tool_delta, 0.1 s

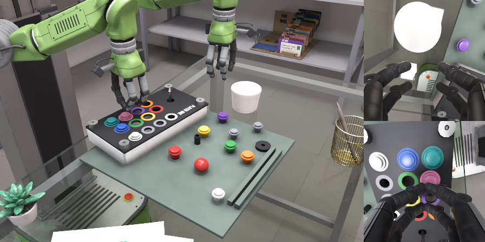R -141 458 786, 3 100 2, -69 0 73, 0, tips 18 -4 147, 18 7 147, -18 5 147, -18 -6 147. L 104 432 922, 0 100 0, -41 0 -91, 40, tips 19 28 147, 18 -28 147, -18 -28 147, -18 28 147. Base. Camera 551, -1 55 84, 100 2 0

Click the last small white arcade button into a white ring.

R503470495501500540500t500497499i500500499m500501499r500499499 L500500500500500500499i500500500m500501500r500500500 B500500500
